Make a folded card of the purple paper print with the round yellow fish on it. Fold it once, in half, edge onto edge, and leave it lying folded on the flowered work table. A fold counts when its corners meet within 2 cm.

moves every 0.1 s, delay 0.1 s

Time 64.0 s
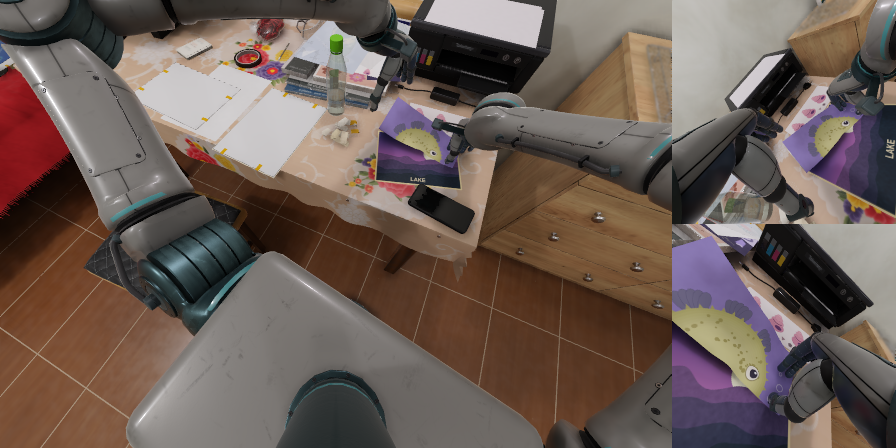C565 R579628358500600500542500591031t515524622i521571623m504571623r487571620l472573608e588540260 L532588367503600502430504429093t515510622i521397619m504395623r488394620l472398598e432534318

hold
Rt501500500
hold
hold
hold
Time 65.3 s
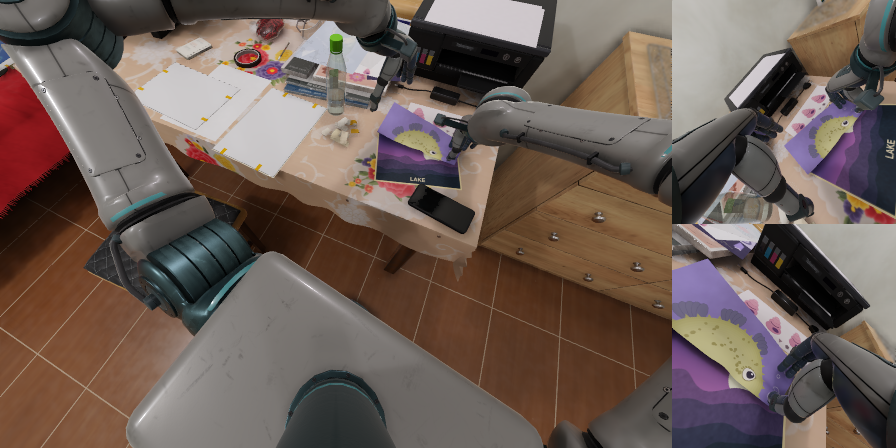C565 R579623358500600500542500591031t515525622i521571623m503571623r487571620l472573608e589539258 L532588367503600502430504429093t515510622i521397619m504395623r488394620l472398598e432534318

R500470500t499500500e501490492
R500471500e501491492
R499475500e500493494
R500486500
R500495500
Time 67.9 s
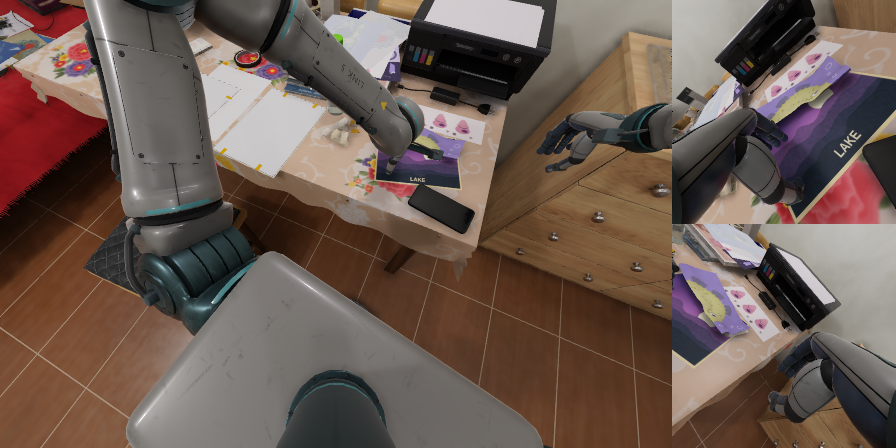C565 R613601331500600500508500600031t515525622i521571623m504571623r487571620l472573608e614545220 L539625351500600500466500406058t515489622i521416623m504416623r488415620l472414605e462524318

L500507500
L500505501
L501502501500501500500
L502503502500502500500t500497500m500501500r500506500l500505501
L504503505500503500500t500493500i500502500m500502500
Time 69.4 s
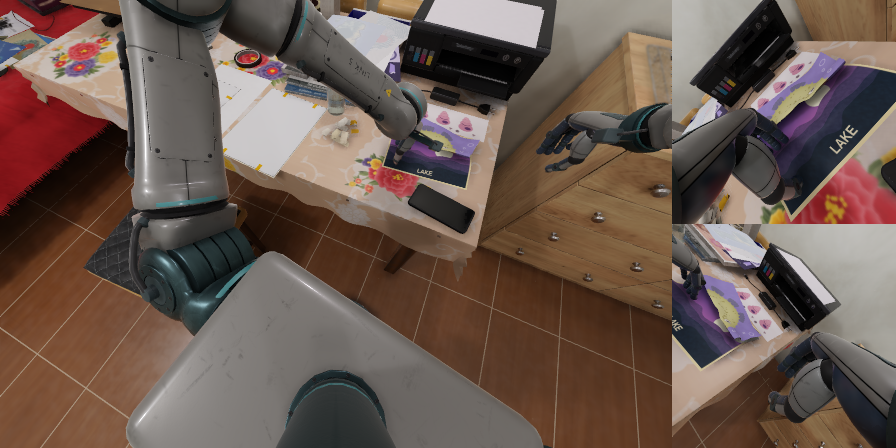C565 R613601331500600500508500600031t515525622i521571623m504571623r487571620l472573608e615545221 L548627360499600500447500415050t514486622i521420623m504422622r488425620l472424607e465530323

hold
hold
Lt500499500
Rt500487500i500512500m500512500r500511500l500511498 L500495501t500501500i500498500m500497501r499498500l500497500e494501501
Rt500477500i500524499m500524500r500524500l499520495 L500480501t500510501i500489499m500488502r499486502l500488498
Rt500468500i500530496m500526501r500532500l499523493 L498465500t500521501i500480497m500478501r500476501l500479493
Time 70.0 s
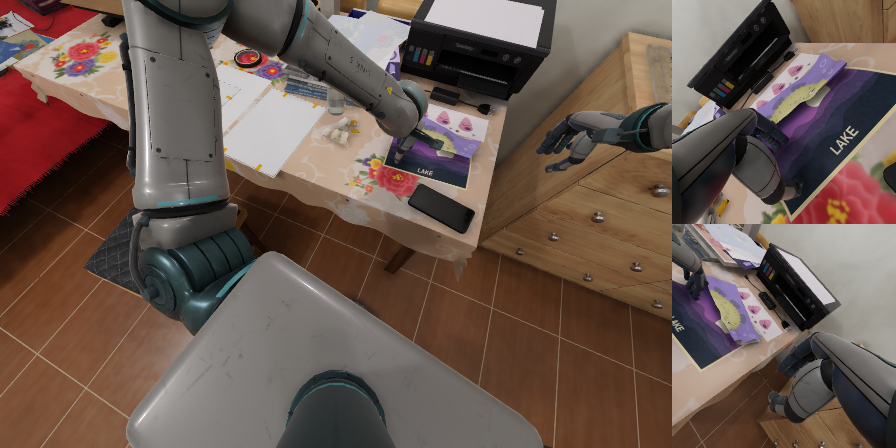C565 R612601331500600500508500600054t515514622i521583623m504583623r487583620l472583606e614545220 L548623360499600500446500416056t515488622i521416623m504417624r487421621l472420607e462530322

Rm500522500l501515494 L495456497500499499500t500522499i500480496m500478499r500475499
Rm500513499l500510495 L489455495500497500500r501485498l501490496e477485486
L482456493500495500500r500494499l500493496e473486484
L478459491500494500500m500498500r500496499e471487482
L476459490500494501500e472489480
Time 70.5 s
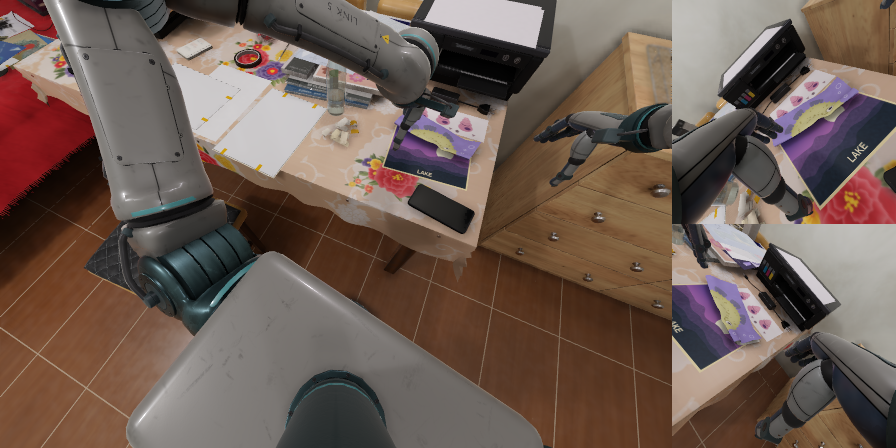C565 R612601331500600500508500600093t515491622i521603619m504605623r487606620l472601599e614545220 L542602357501600501451501413093t515510622i521397619m504396623r488397620l472400599e449522314

L478464491500494501500e475494484
L483473493499495501500e479502493
L490483496e486505499
L496494499e494503501
hold
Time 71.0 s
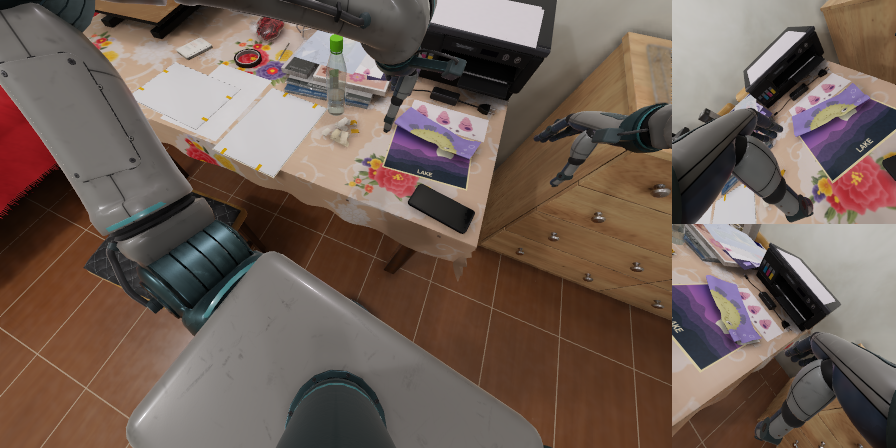C565 R613601331500600500508500600093t514490622i521603619m504605623r487606620l471601598e614545220 L533587354500600500458500409093t515510622i521397619m504395623r487394619l472398598e440522310

hold
hold
L500500500
hold
hold
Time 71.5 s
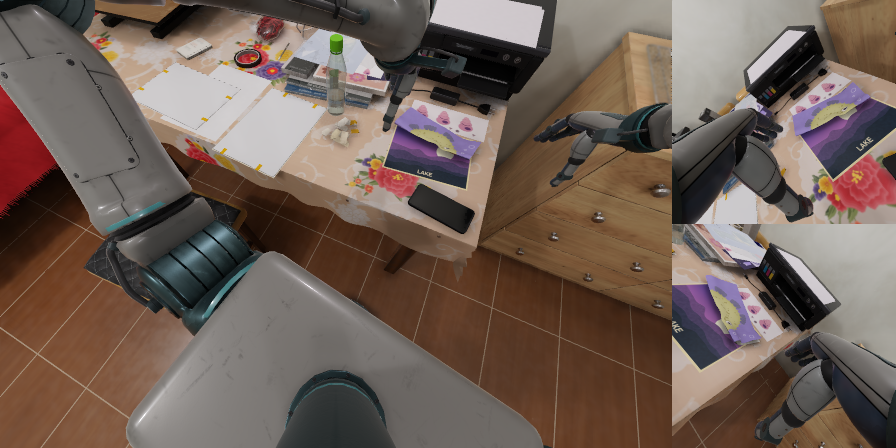C565 R612601331500600500508500600093t514490622i521603619m504605623r487606620l471601598e614545220 L533587354499600500458500409093t515510622i521397619m504395623r487394619l472398598e440522310

hold
hold
hold
hold
hold
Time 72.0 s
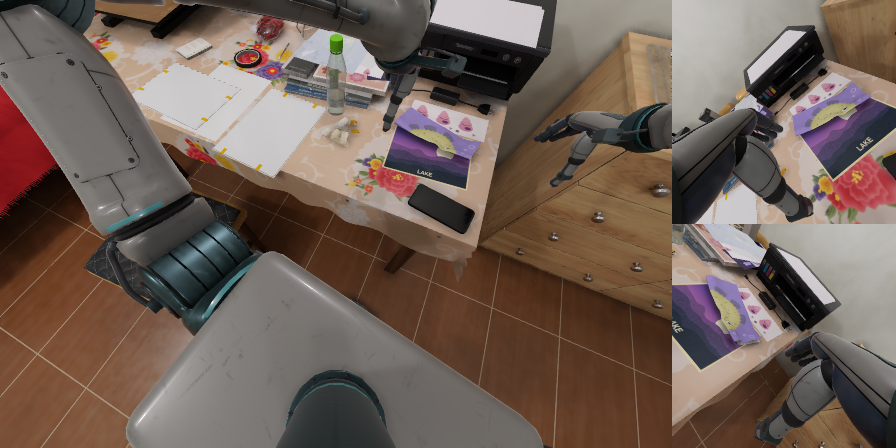C565 R612601331500600500508500600093t514490622i521603619m504605623r487606620l471601598e614545220 L533587354499600500458500409093t515510622i521397619m504395623r487394619l472398598e440522310

done
